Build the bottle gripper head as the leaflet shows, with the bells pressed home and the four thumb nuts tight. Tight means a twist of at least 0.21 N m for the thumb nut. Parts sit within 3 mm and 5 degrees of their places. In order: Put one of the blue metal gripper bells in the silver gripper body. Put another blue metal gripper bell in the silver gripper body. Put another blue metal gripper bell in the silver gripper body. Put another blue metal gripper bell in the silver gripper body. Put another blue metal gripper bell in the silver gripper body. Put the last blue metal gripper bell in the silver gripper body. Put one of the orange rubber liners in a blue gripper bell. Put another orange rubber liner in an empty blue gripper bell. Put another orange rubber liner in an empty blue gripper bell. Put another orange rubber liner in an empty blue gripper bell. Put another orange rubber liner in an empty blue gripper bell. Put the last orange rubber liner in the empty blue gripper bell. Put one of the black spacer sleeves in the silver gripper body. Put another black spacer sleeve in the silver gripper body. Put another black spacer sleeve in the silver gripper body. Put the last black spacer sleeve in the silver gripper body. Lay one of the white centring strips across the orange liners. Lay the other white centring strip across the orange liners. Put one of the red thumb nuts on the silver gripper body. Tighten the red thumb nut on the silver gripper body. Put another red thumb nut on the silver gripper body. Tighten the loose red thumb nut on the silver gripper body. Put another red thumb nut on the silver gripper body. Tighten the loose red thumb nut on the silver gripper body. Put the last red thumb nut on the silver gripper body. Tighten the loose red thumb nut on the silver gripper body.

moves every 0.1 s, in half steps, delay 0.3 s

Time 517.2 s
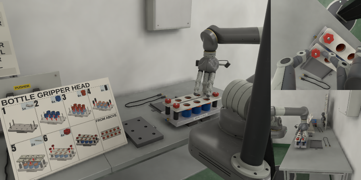C521 R594593504500600500451500413038t500468676i530624657m500530678r470624657e669524439

Rt500499500m500496500
Rm500499500
Rt500505498i500499501m500495498r500499501
Rt500511497i500494505m500489496r500493506
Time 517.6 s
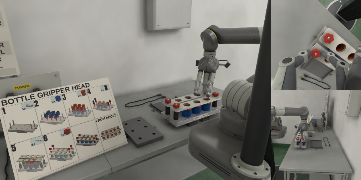C521 R594593504500600500451500413029t500472676i530624657m500525678r470624657e669524439

Rt500514496i500493506m500484494
Ri500492506r500492506
Ri500492506m500484495r500492506
R500498500500512500500i500492506r500492506
R501498498500534500500i500492505r500492505
R500498497500558500500i500492505r500492505e506522505
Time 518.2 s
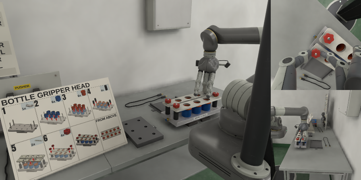C521 R595593504500600500451500413025t500475675i530615665m500523677r470615665e669524439

R500498497500580500500i500492505r500492505e510530510
R500498497500592500500i500492505r500492505
R498498496501596498500i500493504r500492504e505516506
R498498496500598500500
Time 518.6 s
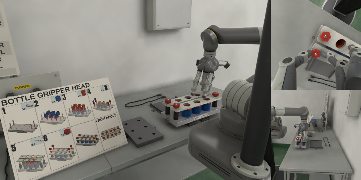C521 R595593504500600500420500440025t500475676i530605671m500523678r470605671e670527440

R500500497500598500500e504518505
R500498497500596500500i500498501r500497501
R500498497500596500500e505520506
R501500496500596500500
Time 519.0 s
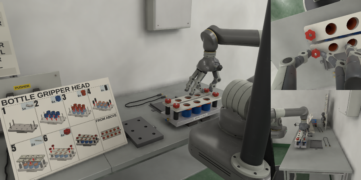C521 R595593504500600500400500501025t500475676i530599675m500523678r470597675e671531441

R498500496499596502500e504522508
R498498496499596502500e503524510
R498498496500598500500e501524511
R497498498498600499500
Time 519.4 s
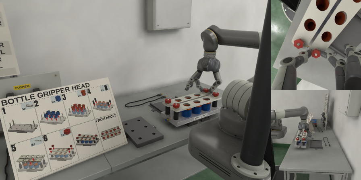C521 R595593504500600500427500568025t500475675i530598675m500524678r470595676e672535443

R497498498498602499500e499526514
R497500498500602500500
R497498498500600500500e502530514
R497498498500600500500t500510497i500499500m500482494
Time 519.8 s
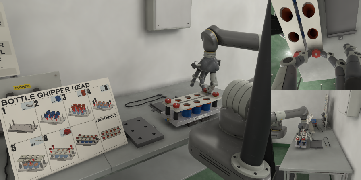C521 R595593504500600500493500600025t500476675i530598676m500524678r470595676e672541445

R498500499500602500500e499530514
R498498499500604500500
R498498499499606502500i500498501m500482493e496534515
R498498499500606500500
